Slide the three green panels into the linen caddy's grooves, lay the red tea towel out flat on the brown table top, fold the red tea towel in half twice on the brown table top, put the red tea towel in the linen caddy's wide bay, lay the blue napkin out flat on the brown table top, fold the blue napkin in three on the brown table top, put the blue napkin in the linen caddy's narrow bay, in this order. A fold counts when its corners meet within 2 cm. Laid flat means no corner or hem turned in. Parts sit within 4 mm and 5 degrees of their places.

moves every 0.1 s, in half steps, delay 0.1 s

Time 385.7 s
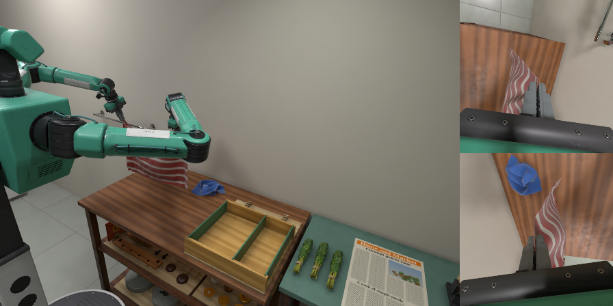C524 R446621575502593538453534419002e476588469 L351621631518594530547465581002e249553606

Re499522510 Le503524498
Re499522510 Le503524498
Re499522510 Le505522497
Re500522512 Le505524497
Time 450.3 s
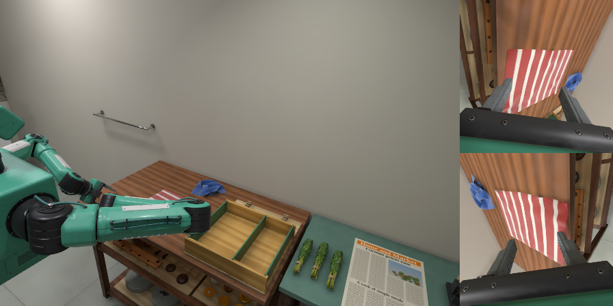C524 R409690500523571566464570438069e481635431 L364691530547571553536430562080e266635557

L499498498500500500497
hold
hold
hold
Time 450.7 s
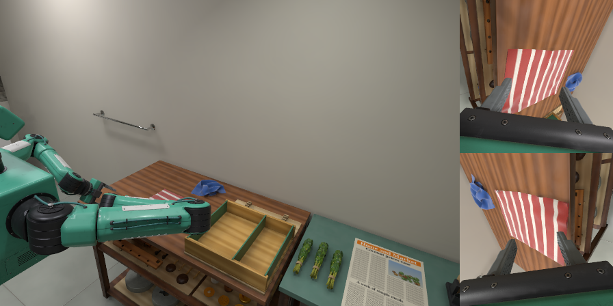C524 R409690500523571566464569438066e481635431 L364691530547571553536430562078e266635557

R499506498e500504500 L499506498e500506500
R499520498e500516500 L499520498e500520500
R499534498e500530500 L499534498e500532500
R499542498e500540500 L499542498e500540500
R499544498e499544498 L499544498e500544500
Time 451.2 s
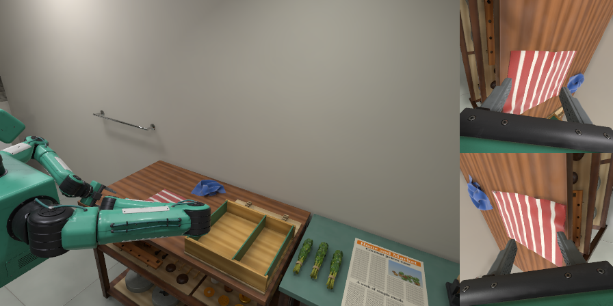C524 R409694500523571566464569438066e481639431 L364695530547571552536430562078e266639557

R499538498e501540497 L499538498e500540500
R499532498e502534499 L499532498e500534500
R499534498e500536500 L499534498e500536500
R499538498e500540500 L499538498e500540500
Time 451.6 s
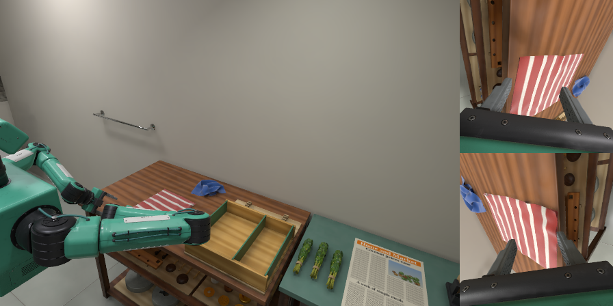C524 R409703500523571566464569438066e481647431 L364704530547571553536430562078e266647557

R499538498e500540500 L499538498e500540500
R499536498e500538500 L499538498e500540500
R499538498e500540500 L499538498e500540500
R499542498e500544500 L499540498e500542500
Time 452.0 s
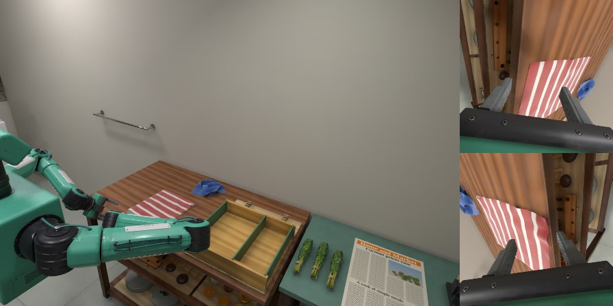C524 R409711500523571566464569438066e481656431 L364712530547571553536430562078e267656557

R499544498e500544500 L499542498e500544500
R499538498e502540499 L499538498e500542500
R497526499e502532499 L499528498e498534501
R499510498e502518499 Le498516501
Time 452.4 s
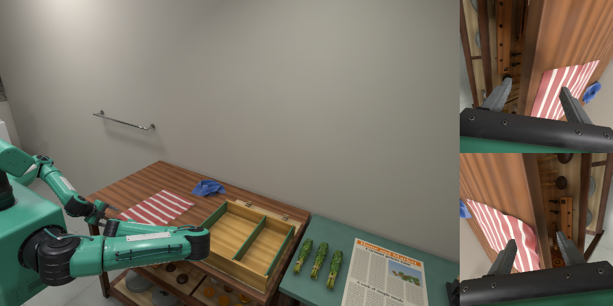C524 R409721500523571566464569438066e481665431 L364722530547571552536430562078e267665557

R499502498 L499502498
hold
hold
hold
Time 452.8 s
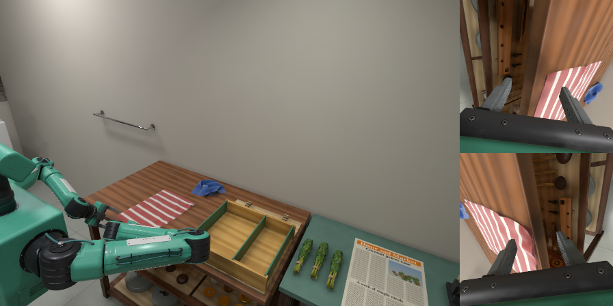C524 R409722500523571566464569438066e481667431 L364723530547571553536430562078e267667557

L500500500
R500502500 L501502502
R502506503 L500506504
R504510507 L502508508
R505512509 L506510510
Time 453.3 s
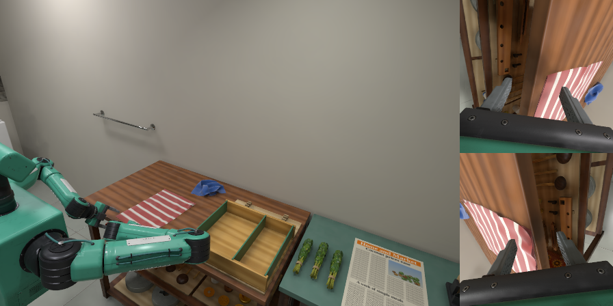C524 R409723501523571566464569438066e481667431 L365724531547571552536430562078e266668557

R503512510 L508512509
R502512508 L505514509
R501514506 L504514507
R502514503 L503512505
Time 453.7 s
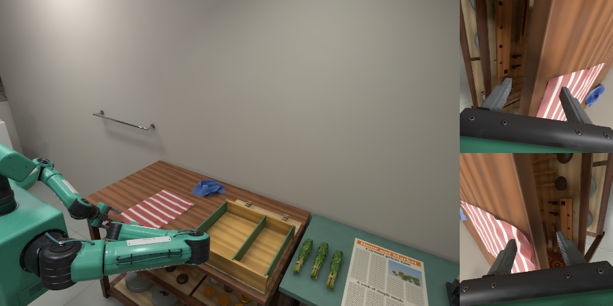C524 R410726503523571566464569438066e481669431 L366727533547571552536430562078e266669557

R501512502 L503512501
R499508498 L499510498
R499504498 L499506498
R499502498
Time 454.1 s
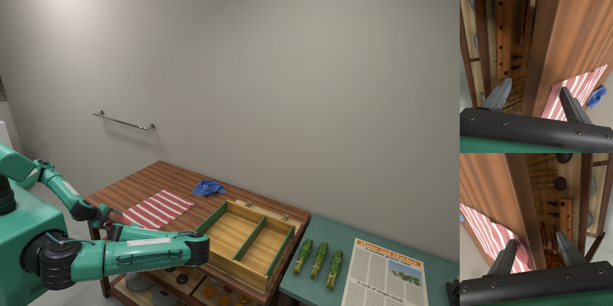C524 R410728504523571566464569438066e481671431 L366730534547571552536430562078e266670557

hold
R498502497 L498500497
R500502496 L497500495
R501502493 L497500490
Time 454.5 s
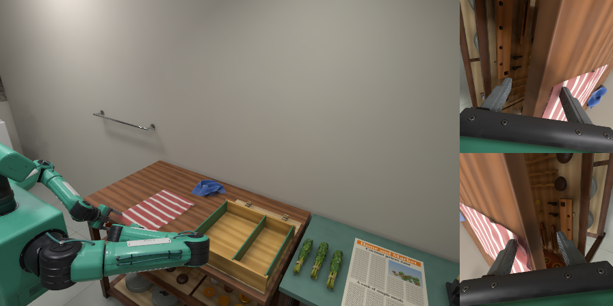C524 R410729504523571567464570438066e481671431 L366730534547571553536430562078e266671557

R499502489 L497500486
R499502489 L497500483
R500502488 L496500481
R501502486 L496500481
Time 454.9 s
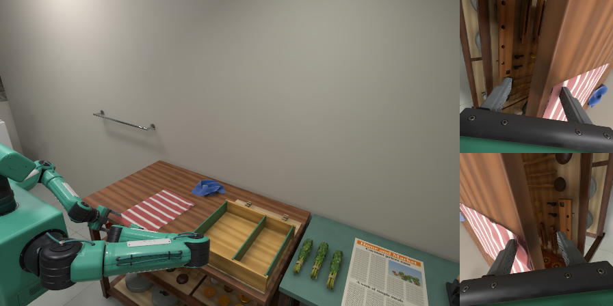C524 R410729502523571567464570438066e481671430 L366730531547571553536430562078e267672557

R501502486 L495500480
R499502487 L495500480
R499502487 L496500481
R499502487 L496500481e512500500
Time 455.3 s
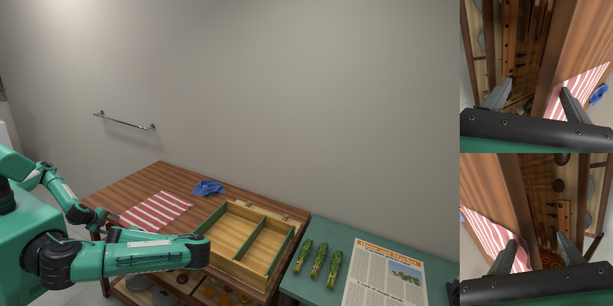C524 R410729500523571567464570438066e482671428 L365730527547571553536430562078e269673557

R502502487 L494500481
R500502488 L495500482
R500502488 L497500486
R500500491 L499500489
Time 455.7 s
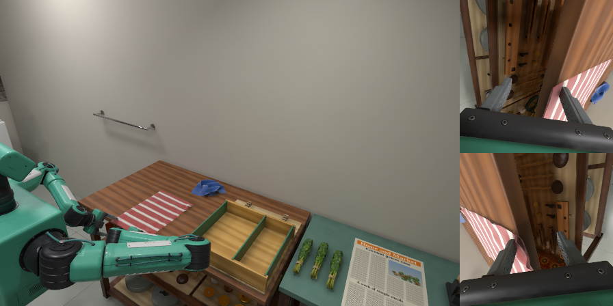C524 R411729498523571567464570438066e482671427 L364730524547571553536430562078e271674556

L498500492
hold
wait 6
R499498498 L500496500
R500494500498500501492 L501492502498500501491
